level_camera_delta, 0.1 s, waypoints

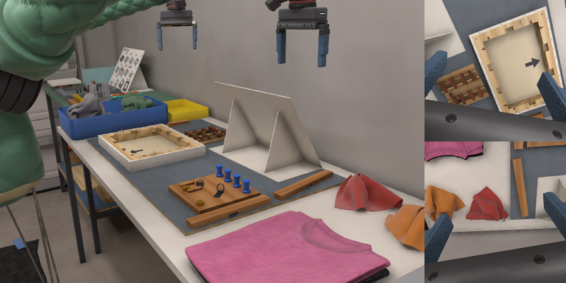R 210 122 1008, 0 100 0, -64 0 76, 110. L -128 113 1492, -1 97 -22, -100 -1 4, 110. Base. Camera 530, -1 30 95, 100 4 0

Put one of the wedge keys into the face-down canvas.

R501500500500500500500 L571498513485444496500 B500500501
